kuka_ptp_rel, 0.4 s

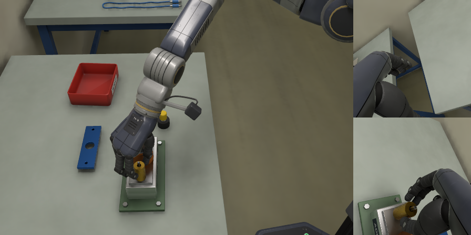R joints 42 95 -114 91 85 -30 15, 544 -128 116, 0 -1 -100, 78 62 -1, 26, tips 15 26 124, 24 67 126, 6 67 125, -10 40 66, -21 39 59. L joints 69 61 -48 123 59 -107 25, 413 303 276, 0 0 -100, -100 0 0, 96, tips 15 12 123, 21 -106 124, 4 -106 125, -13 -107 122, -28 -104 102. Torso joints 613. Base. Camera 540 358 760, -12 -69 -71, -98 18 -1

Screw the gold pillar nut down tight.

R: PTP_REL {A1 1.30, A2 -12.88, A3 14.88, A4 -11.15, A5 18.18, A6 -18.65, A7 -50.21}
R: GRIP(26.5)
L: PTP_REL {A1 0.17, A2 -0.28, A3 -0.18, A4 0.01, A5 -0.19, A6 0.17, A7 -0.22}
SET_torso({t1 1.1})
